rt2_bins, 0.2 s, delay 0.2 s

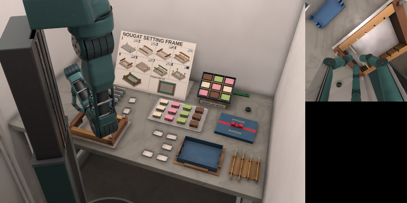R -8 289 92, 3 -6 -100, -13 -99 6, 22, tips 0 -19 153, 16 10 152, -17 10 153. Base. Camera 119 -835 1012, 13 77 -63, 99 -17 0

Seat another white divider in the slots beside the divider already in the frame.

0 141 147 129 131 127 74 218 128 128 128 128 128 128 128 128 128 128 128 128
